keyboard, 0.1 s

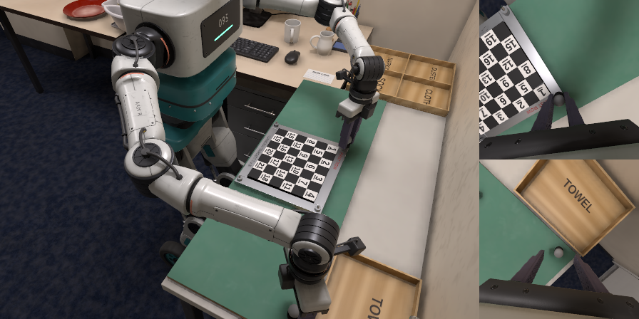R 112 714 272, 0 100 0, 14 0 -99, 76. L 330 735 783, -1 100 0, 77 1 64, 26. Base. Camera 788, 0 72 69, 100 1 0

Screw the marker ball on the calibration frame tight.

L> z15
